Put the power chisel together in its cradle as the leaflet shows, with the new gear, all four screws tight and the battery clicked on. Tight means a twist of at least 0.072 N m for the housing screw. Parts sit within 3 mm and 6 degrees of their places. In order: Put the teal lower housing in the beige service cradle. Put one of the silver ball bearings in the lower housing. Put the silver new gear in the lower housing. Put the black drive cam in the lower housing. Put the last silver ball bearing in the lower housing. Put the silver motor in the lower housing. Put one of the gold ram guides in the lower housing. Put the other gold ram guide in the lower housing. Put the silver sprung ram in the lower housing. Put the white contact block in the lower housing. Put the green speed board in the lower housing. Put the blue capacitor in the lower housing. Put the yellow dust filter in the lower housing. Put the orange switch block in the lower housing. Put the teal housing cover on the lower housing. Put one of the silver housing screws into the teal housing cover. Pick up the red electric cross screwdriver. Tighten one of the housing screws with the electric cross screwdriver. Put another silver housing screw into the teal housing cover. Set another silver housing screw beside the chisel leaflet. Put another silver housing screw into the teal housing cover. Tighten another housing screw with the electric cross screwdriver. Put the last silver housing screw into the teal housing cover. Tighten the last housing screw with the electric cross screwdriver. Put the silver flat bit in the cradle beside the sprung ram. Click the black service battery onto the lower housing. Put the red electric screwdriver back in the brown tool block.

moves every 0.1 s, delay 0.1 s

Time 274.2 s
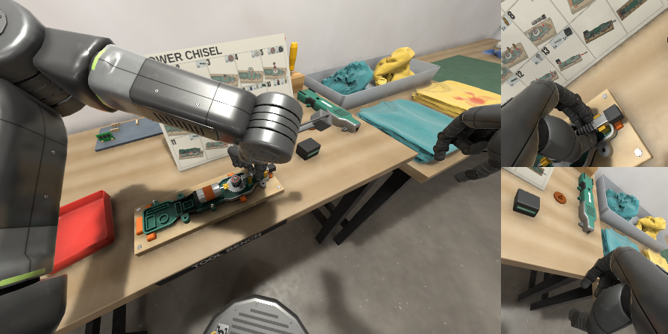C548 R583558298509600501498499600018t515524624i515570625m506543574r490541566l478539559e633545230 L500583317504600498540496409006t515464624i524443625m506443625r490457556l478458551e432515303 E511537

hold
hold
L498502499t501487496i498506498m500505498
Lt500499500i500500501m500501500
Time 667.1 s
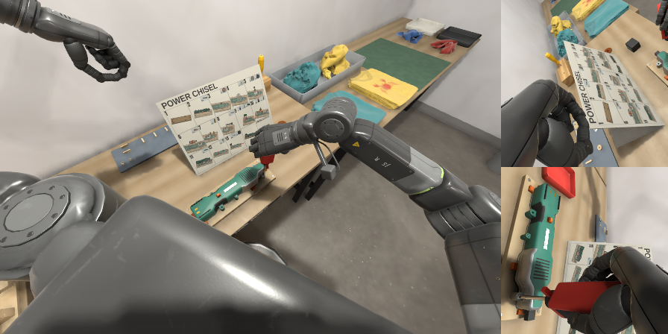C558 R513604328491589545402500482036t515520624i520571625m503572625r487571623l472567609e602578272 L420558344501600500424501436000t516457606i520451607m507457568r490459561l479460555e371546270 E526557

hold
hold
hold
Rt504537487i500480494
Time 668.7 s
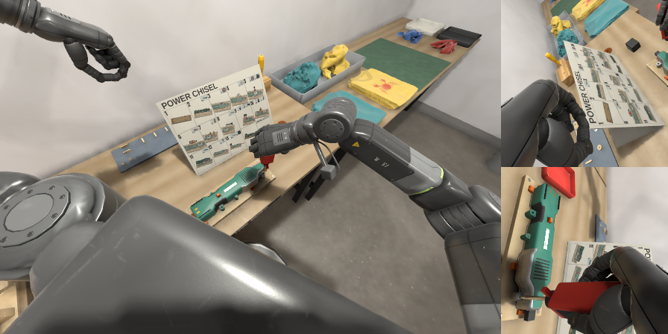C558 R512604328491589545402500482036t514520624i520571625m503572625r487572623l472567609e602578272 L420558344501600500424501436000t516457606i520451607m507457568r490459561l479460555e371546270 E526557

hold
hold
hold
hold
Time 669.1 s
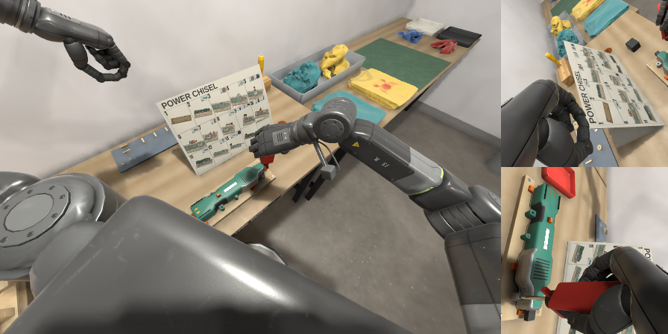C558 R512604328491589545402500482036t514520624i520571625m503572625r487572623l472567609e602578272 L420558344501600500424501436000t516457606i520451607m507457568r490459561l479460555e371546270 E526557

hold
hold
hold
hold
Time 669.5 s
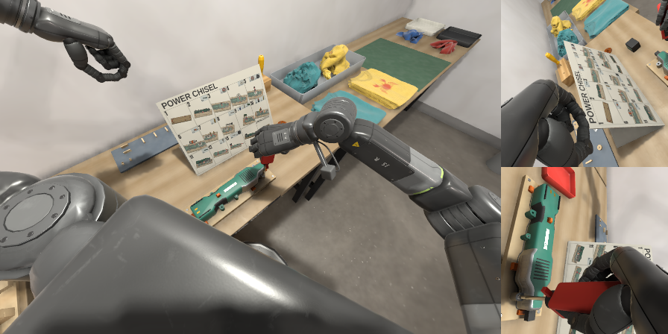C558 R512604328491589545402500482036t514520624i520571625m503572625r487572623l472567609e602578272 L420558344501600500424501436000t516457606i520451607m507457568r490459561l479460555e371546270 E526557

hold
Rt507538487m501491498r500493498
hold
hold
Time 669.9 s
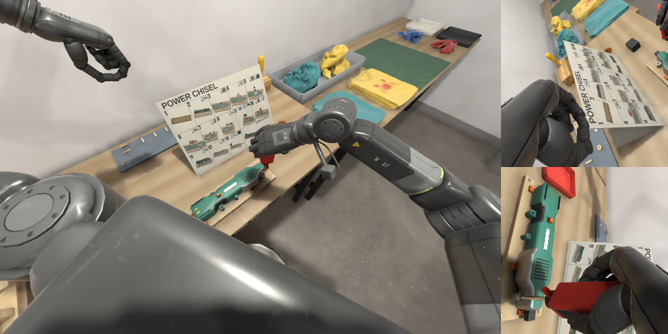C558 R513604328491589545402500482036t515520624i520571625m504571625r487571622l472566609e602578272 L420558344501600500424501436000t516457606i520451607m507457568r490459561l479460555e371546270 E526557

hold
hold
hold
hold
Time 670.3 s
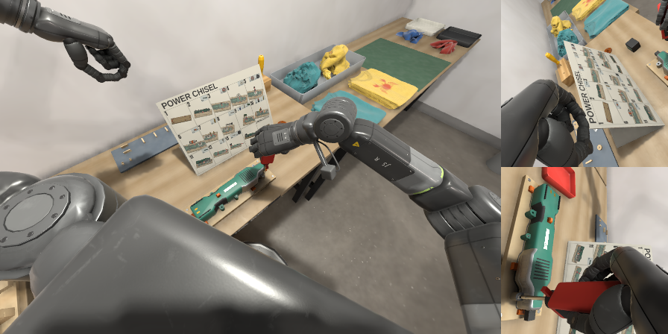C558 R513604328492589545402500482036t516520624i520571625m504571625r487571622l472566609e602578272 L419558344501600500424501436000t516457606i520451607m507457568r490459561l479460555e371546270 E526557

hold
hold
hold
hold
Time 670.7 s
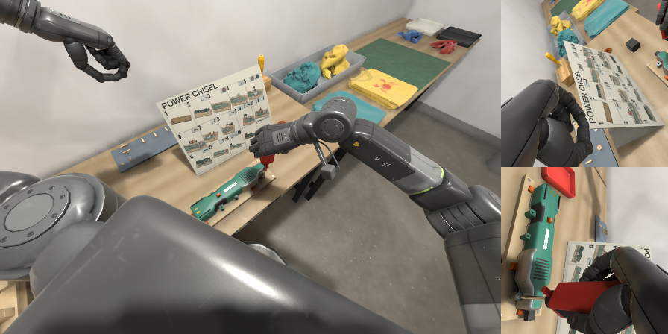C558 R513604328492589545402500482036t516520624i520571625m504571625r487571622l472566609e602578272 L419558344501600500424501436000t516457606i520451607m507457568r490459561l479460555e371546270 E526557

hold
hold
hold
hold
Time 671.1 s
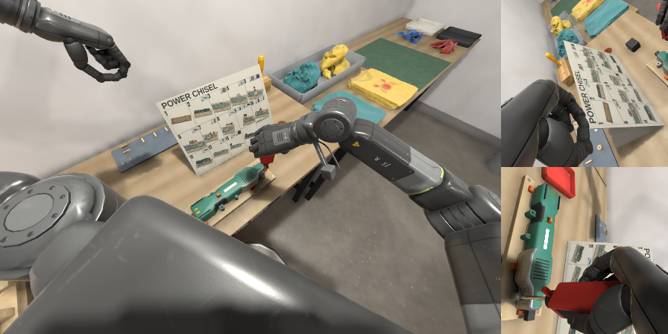C558 R513604328492589545402500482036t516520624i520571625m504571625r487571622l472566609e602578272 L419558344501600500424501436000t516457606i520451607m507457568r490459561l479460555e371546270 E526557

hold
hold
hold
hold
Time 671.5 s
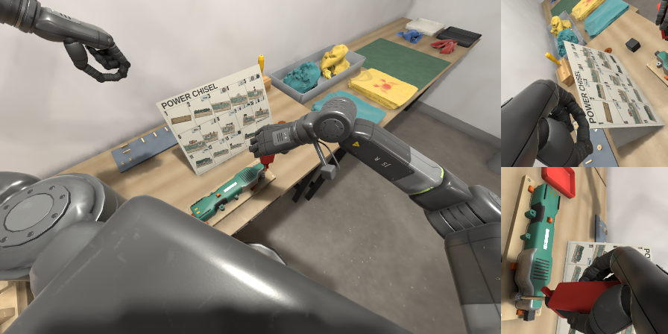C558 R513604328492589545402500482036t516520624i520571625m504571625r487571622l472566609e602578272 L419558344501600500424501436000t516457606i520451607m507457568r490459561l479460555e371546270 E526557

hold
hold
hold
hold
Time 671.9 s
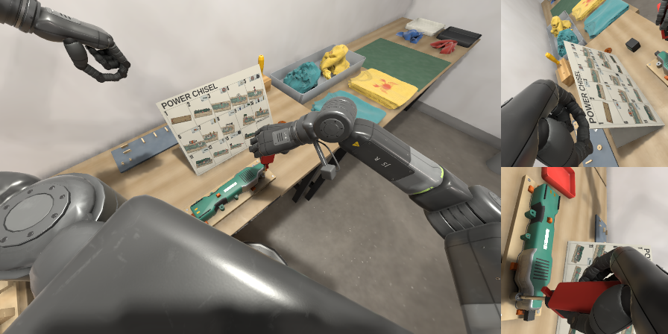C558 R513604328492589545402500482036t516520624i520571625m504571625r487571622l472566609e602578272 L419558344501600500424501436000t516457606i520451607m507457568r490459561l479460555e371546270 E526557

hold
hold
hold
R501503501
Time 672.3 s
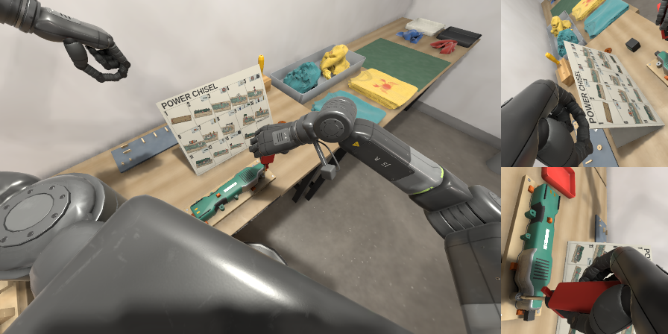C558 R513604328492589545402500482036t516520624i520571625m504571625r487571622l472566609e602578272 L419558344501600500424501436000t516457606i520451607m507457568r490459561l479460555e371546270 E526557

R500503501
R500504501
R501505501
hold
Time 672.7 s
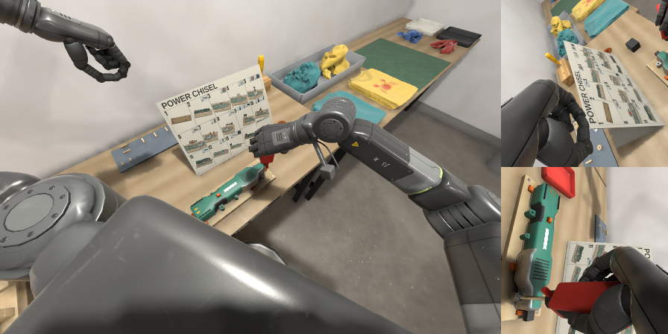C558 R512604328491589545402500482036t515520624i520571625m504571625r487571622l472567609e601578272 L419558345501600500424501436000t516457606i520451607m507457568r490459561l479460555e371546270 E526557

hold
hold
Ri501481495r501494499
R502505501499501500500t505538487i501480495m500490497
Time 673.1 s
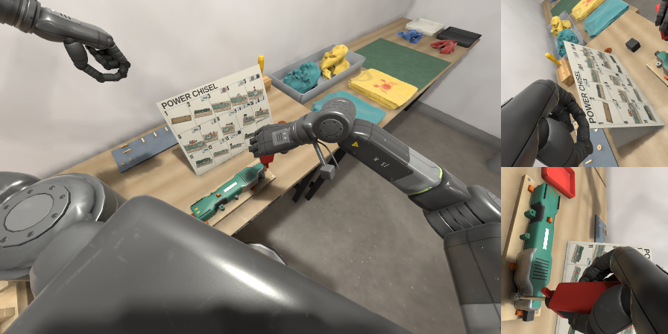C558 R512604328491589545402500482036t514520624i520571625m504572625r487572622l472567609e601578272 L419558345501600500424501436000t516457606i520451607m507457568r490459561l479460555e371546270 E526557

hold
hold
hold
hold
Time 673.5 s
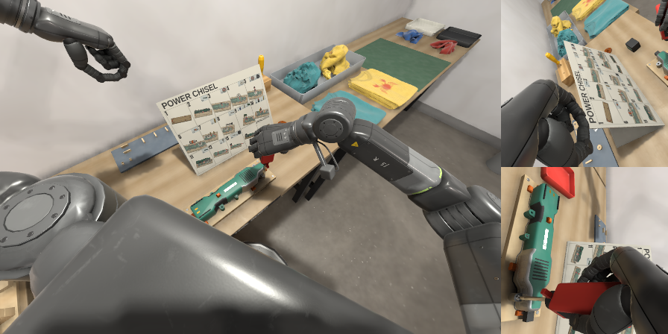C558 R512604328491589545402499482036t512520624i521570625m504571625r487572622l472567609e601578272 L419558345501600500424501435000t516457606i520451607m507457568r490459561l479460555e371546270 E526557

hold
hold
R502505501
hold
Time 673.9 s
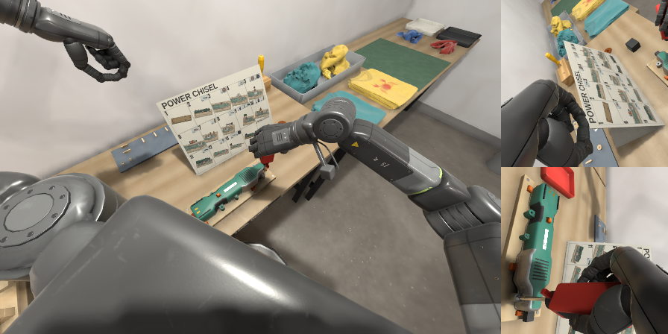C558 R512604328491589545402499482036t512519624i521569625m504571625r487572622l472567609e601578272 L420558344501600500424501435000t516457606i520451607m507457568r490459561l479460555e371546270 E526557

hold
hold
hold
hold
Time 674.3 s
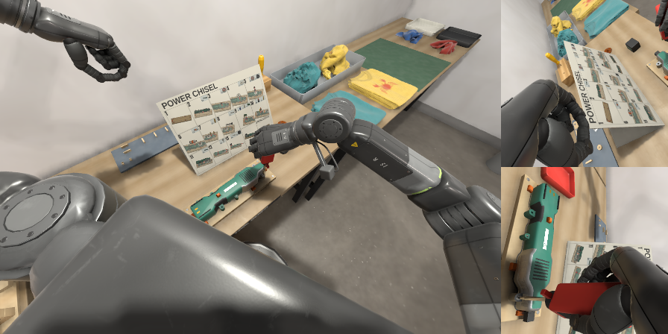C558 R512604328491589545402499482036t512519624i521569625m504571625r487573622l472567609e601579272 L420558344501600500424501436000t516457606i520451607m507457568r490459561l479460555e371546270 E526557

hold
Rt508539486l501500500
hold
hold
